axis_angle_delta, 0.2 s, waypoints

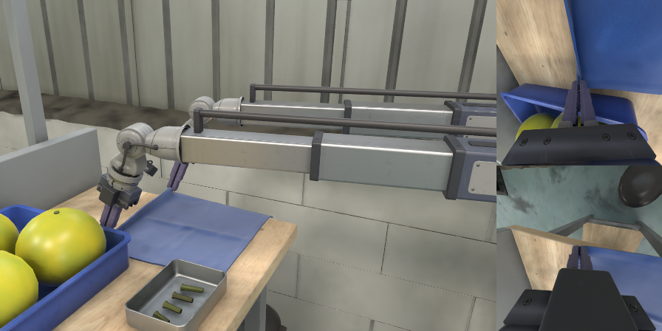R 969 63 934, 37 10 -92, -93 2 -37, 4. L 957 351 934, 38 10 -92, -92 2 -38, 3. Camera 349 963 1402, 37 -86 -35, -92 -40 1

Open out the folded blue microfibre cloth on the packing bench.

right position: 0.0 -0.1 0.3; rotation: 0.22 -0.97 -0.01 1.2; gripper: 3.4
left position: 0.1 0.0 0.2; rotation: 0.26 -0.97 -0.02 1.3; gripper: 3.5
